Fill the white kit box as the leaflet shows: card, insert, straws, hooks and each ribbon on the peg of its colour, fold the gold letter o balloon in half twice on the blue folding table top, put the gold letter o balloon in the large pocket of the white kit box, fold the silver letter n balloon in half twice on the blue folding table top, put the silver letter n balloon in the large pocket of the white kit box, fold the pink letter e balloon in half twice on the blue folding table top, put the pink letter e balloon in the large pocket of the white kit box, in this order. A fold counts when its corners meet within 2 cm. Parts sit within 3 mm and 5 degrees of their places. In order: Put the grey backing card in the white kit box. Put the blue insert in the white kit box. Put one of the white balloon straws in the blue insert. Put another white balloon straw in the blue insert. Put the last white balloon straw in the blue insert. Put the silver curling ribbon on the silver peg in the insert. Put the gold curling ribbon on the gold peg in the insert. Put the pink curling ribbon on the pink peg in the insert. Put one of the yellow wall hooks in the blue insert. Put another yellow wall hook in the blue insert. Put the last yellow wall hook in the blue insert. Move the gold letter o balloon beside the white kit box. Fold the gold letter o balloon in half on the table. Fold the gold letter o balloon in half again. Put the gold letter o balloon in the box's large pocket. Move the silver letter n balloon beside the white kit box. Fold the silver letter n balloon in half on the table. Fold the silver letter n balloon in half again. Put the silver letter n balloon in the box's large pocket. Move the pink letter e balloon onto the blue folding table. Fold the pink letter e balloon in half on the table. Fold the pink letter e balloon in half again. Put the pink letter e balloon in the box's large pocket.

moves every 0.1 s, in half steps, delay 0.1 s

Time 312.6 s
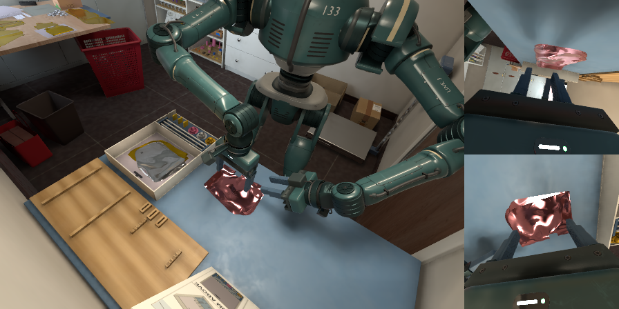C548 R513637344500600500426500567094e464568399 L537636341433553552439500421036e639578336

L500500500500500500497
R496502498500502500491
R489510493501508502500 L500500500500500500497
R481518488505516504500
R475524482506522506500
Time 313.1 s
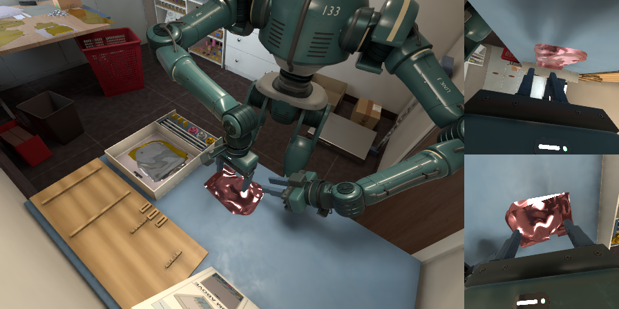C548 R511638343499600501428499570085e465569399 L537636341433553552439500421030e639578336

R472526480507524508500
R470528481509524507500
R476526484506522506500
R484524489502514503500
R491522493501508502500
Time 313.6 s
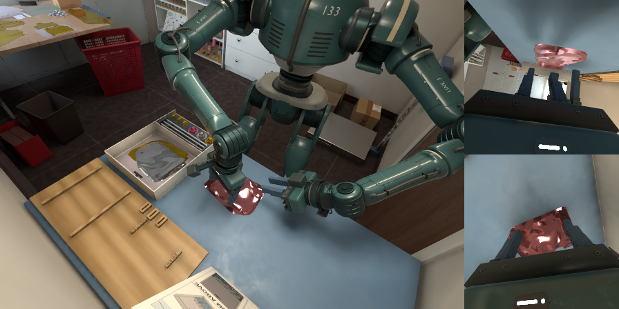C548 R504645338494600508445490583085e470572396 L537636340433553552439500421030e639578336

R496524498
R499522498
R500518500
R500512500
hold
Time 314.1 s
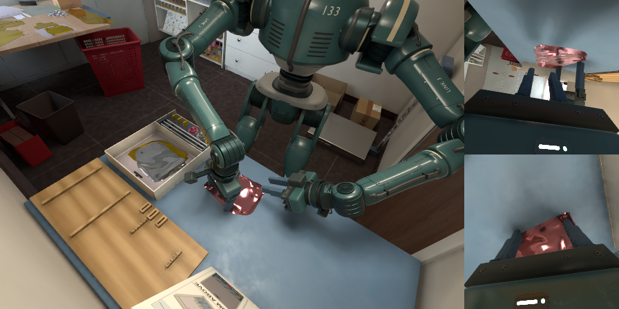C548 R503651337494599508447490584084e472575396 L537636341433553552439500421030e639578336

R499506503500498500505
R498506504
R496506505502496499505
R494506506502494499500
R494506506500496500505
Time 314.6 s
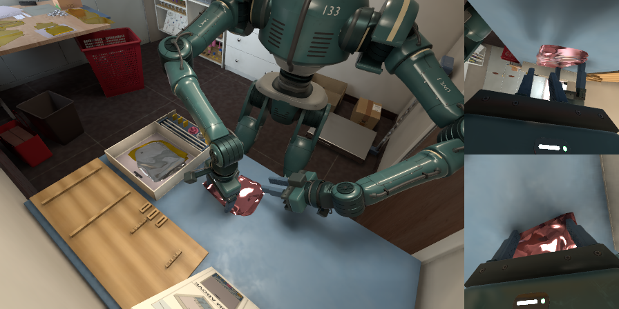C548 R502651338495600507445491583094e470575397 L537636341433553552439500421030e639578336

R495506508500496500500
R495508508499496498504
R494508506496496498500
R494508506495498496500
R494506506491500493500
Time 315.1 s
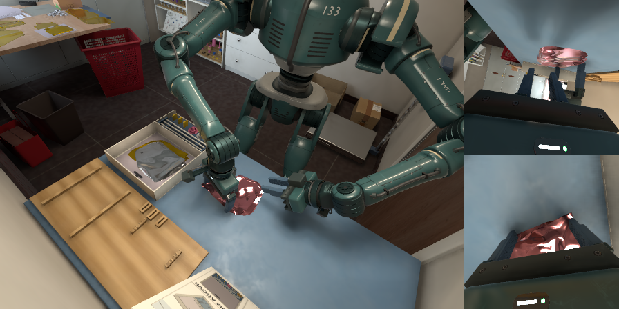C548 R501651339498600503442496581103e467575400 L537636341433553552439500421030e639578336

R496504505489500493500
R498502504488500491500
R498504504490500492500
hold
hold
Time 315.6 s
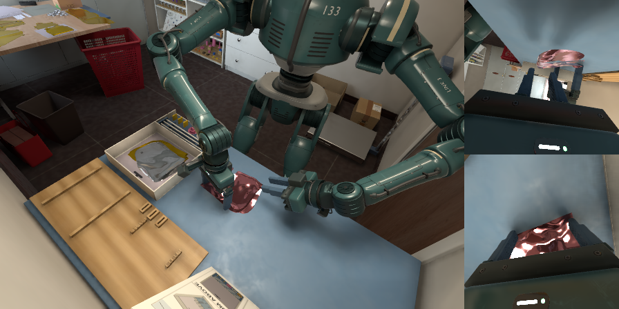C548 R501651339504600494442507581103e461575404 L537636341433553552439500421030e639578336

R498510501
hold
hold
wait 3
R498494501
R499478503
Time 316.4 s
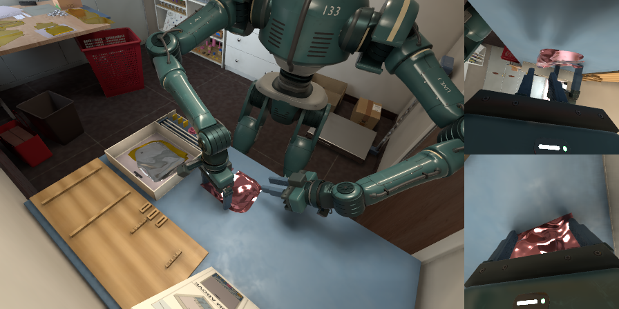C548 R501650340504600495442507581103e461575404 L537636341433553552439500421030e639579336

R504458502497496499500
R509448507500492500490
R527454519505478504491
R542464528507466508500
R540476528507470508500e511476484
